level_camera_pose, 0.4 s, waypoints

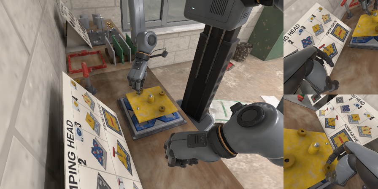R -1 462 553, 2 100 -1, -46 0 -89, 10, tips 13 27 123, 25 62 124, 6 44 64, -14 43 56. L 114 409 203, 0 100 0, 97 0 -24, 24, tips 17 -19 124, 26 -74 125, 6 -44 75, -13 -41 66. Camera 1324, 2 66 75, 100 -2 0
R500616388502600499454500411010t500500500i500500500m500500500r500500500 L528602301500600500597500476024t500500500i500500500m500500500r500500500

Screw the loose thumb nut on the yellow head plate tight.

R501616389499600500405499470000t509518495i499487495
